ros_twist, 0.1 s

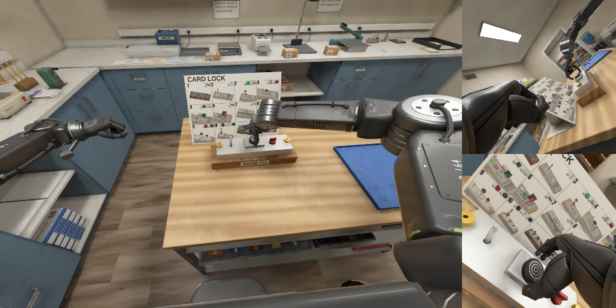R 602 -139 110, 0 -3 -100, 100 1 0, 53, tips 12 7 105, 20 72 106, 5 72 106, -8 34 53, -18 33 48. L 597 321 170, 29 -62 -73, -24 69 -68, 0, tips 29 -54 85, 17 -35 54, 4 -34 54, -8 -32 49, -19 -32 46. Base. Head -5 48. Camera 133 -6 549, 66 -6 -75, -9 -100 0

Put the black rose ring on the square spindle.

right_twist: {linear: {x: 0.003, y: 0.001, z: 0.063}, angular: {x: 0.00, y: 0.00, z: 0.00}}
right_gripper: {position: 0.056}
right_thumb: {thumb_x: -0.001, thumb_y: -0.029, thumb_z: 0.000}
right_index: {index_x: 0.000, index_y: 0.015, index_z: 0.000}
right_middle: {middle_x: 0.000, middle_y: 0.024, middle_z: -0.004}
right_ring: {ring_x: 0.000, ring_y: -0.002, ring_z: 0.012}
right_little: {little_x: 0.008, little_y: -0.013, little_z: 0.020}
left_twist: {linear: {x: 0.000, y: 0.000, z: 0.000}, angular: {x: 0.00, y: 0.00, z: 0.00}}
left_gripper: {position: 0.000}
left_thumb: {thumb_x: 0.000, thumb_y: 0.000, thumb_z: 0.000}
left_index: {index_x: 0.000, index_y: 0.000, index_z: 0.000}
left_middle: {middle_x: 0.000, middle_y: 0.000, middle_z: 0.000}
left_ring: {ring_x: 0.000, ring_y: 0.000, ring_z: 0.000}
left_little: {little_x: 0.000, little_y: 0.000, little_z: 0.000}
cmd_vel: {linear: {x: 0.000, y: 0.000}, angular: {z: 0.00}}
head: {pan: 0.00, tilt: 0.00}
